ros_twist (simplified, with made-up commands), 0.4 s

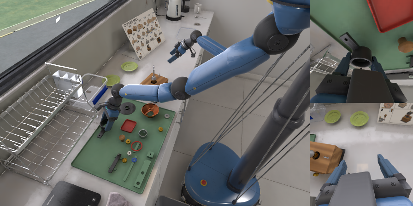R 621 -206 1002, 61 23 -75, 36 -93 0, 94. L 657 441 911, 23 39 -89, -87 50 0, 60. Base. Camera 90 845 1737, 37 -59 -71, -84 -54 1

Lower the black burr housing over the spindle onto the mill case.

right_twist: {linear: {x: 0.000, y: 0.000, z: 0.000}, angular: {x: 0.00, y: 0.00, z: 0.00}}
right_gripper: {position: 0.094}
left_twist: {linear: {x: -0.008, y: -0.124, z: 0.123}, angular: {x: 0.00, y: -0.01, z: -0.03}}
left_gripper: {position: 0.050}
cmd_vel: {linear: {x: 0.000, y: 0.000}, angular: {z: 0.000}}
